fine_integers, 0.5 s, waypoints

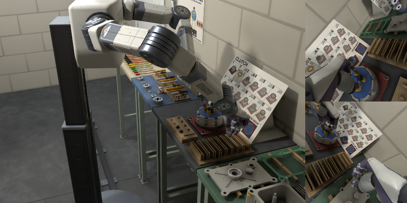R 566 -297 1021, 0 0 -100, 71 70 0, 10, tips 15 34 124, 23 59 125, 6 59 126, -10 40 66, -21 39 59. L 518 -7 987, 0 3 -100, -99 16 1, 11, tips 16 -28 124, 15 -67 126, 7 -42 71, -10 -40 64, -21 -39 58. Base. Camera 291 -1412 1746, -2 89 -46, 100 1 -2
56642,-29718,102138,-12179,-28949,-1,1005,1533,3421,12435,2322,5921,12499,601,5932,12560,-1007,3996,6598,-2138,3917,5930,51776,-701,98713,-20203,23805,358,1117,1598,-2820,12419,1523,-6675,12550,654,-4199,7116,-954,-3980,6352,-2099,-3888,5825,0,0,0

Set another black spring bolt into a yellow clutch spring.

56644,-29662,102162,-12180,-28953,6,1005,1611,3469,12436,2321,5924,12498,599,5929,12562,-1012,4003,6551,-2074,3927,5880,43597,-2475,98320,-23410,20859,219,1116,1512,-2802,12431,1522,-6561,12592,657,-4347,7427,-954,-3980,6552,-2059,-3932,5958,-1,-1,0
